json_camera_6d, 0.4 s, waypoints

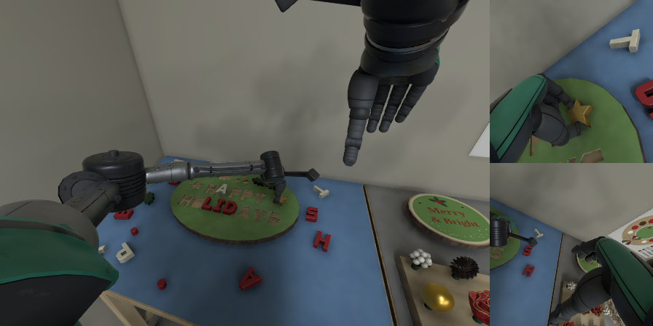R 163 -36 301, 4 84 54, 55 -48 69, 96, tips 15 -12 123, 21 106 124, 4 106 125, -13 107 122, -28 104 102. L 111 115 705, 3 83 56, -22 55 -80, 12, tips 15 -28 124, 15 -65 125, 7 -45 63, -10 -43 56, -22 -42 51. Base. Head 33 29. Camera 522, -4 -84 -55
{"right": {"position": [0.163, -0.036, 0.301], "rotation": [-0.837, -0.266, 0.479, 0.546, -0.477, 0.689], "gripper": 0.096, "thumb": [0.015, -0.012, 0.123], "index": [0.021, 0.106, 0.124], "middle": [0.004, 0.106, 0.125], "ring": [-0.013, 0.107, 0.122], "little": [-0.028, 0.104, 0.102]}, "left": {"position": [0.111, 0.115, 0.705], "rotation": [0.975, 0.096, -0.201, -0.221, 0.552, -0.804], "gripper": 0.012, "thumb": [0.015, -0.028, 0.124], "index": [0.015, -0.065, 0.125], "middle": [0.007, -0.045, 0.063], "ring": [-0.010, -0.043, 0.056], "little": [-0.022, -0.042, 0.051]}, "base": [0.000, 0.000, 0.000], "head": [0.580, 0.511]}

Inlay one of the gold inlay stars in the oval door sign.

{"right": {"position": [0.163, -0.036, 0.301], "rotation": [-0.836, -0.268, 0.478, 0.546, -0.478, 0.688], "gripper": 0.096, "thumb": [0.015, -0.012, 0.123], "index": [0.021, 0.106, 0.124], "middle": [0.004, 0.106, 0.125], "ring": [-0.013, 0.107, 0.122], "little": [-0.028, 0.104, 0.102]}, "left": {"position": [0.110, 0.116, 0.706], "rotation": [0.975, 0.098, -0.201, -0.221, 0.550, -0.806], "gripper": 0.020, "thumb": [0.015, -0.022, 0.124], "index": [0.015, -0.070, 0.125], "middle": [0.007, -0.045, 0.063], "ring": [-0.010, -0.042, 0.056], "little": [-0.021, -0.041, 0.052]}, "base": [0.000, 0.000, 0.000], "head": [0.580, 0.511]}
